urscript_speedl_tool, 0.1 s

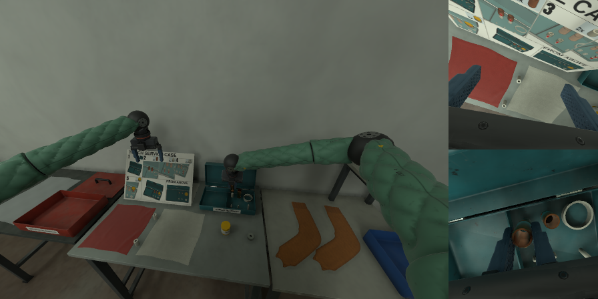R 49 617 656, 4 97 26, 99 -1 -13, 24. L -383 427 646, 0 100 0, 100 0 5, 110. Camera 712, 0 49 87, 100 0 0

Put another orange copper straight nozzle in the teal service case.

speedl(in_tool([-0.012, 0.000, 0.036, 0.00, 0.00, 0.00]), a=5) # right
rq_move(255) # right
speedl(in_tool([0.000, 0.000, 0.000, 0.00, 0.00, 0.00]), a=5) # left
rq_move(0) # left
